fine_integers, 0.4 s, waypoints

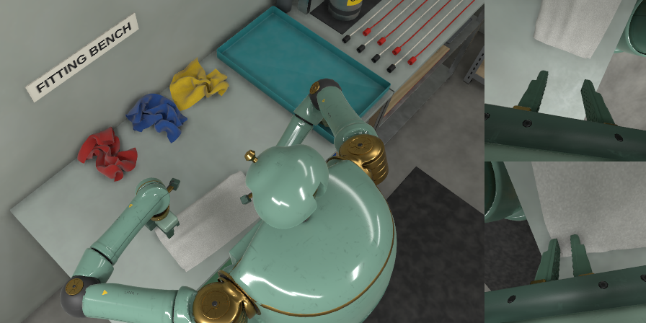R 307 -156 774, 2 0 -100, 100 0 2, 17. L 412 174 972, 1 0 -100, -100 0 -1, 48. Base. Camera -127 427 2330, 34 -36 -87, -73 -69 1
30703,-15636,77375,22044,22142,257,1676,41177,17369,97210,-22249,22164,-102,4818,0,0,0

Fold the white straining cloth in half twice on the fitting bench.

30523,-15673,77539,22053,22145,205,1658,41162,17377,97224,-22239,22160,-90,4818,6,7,2
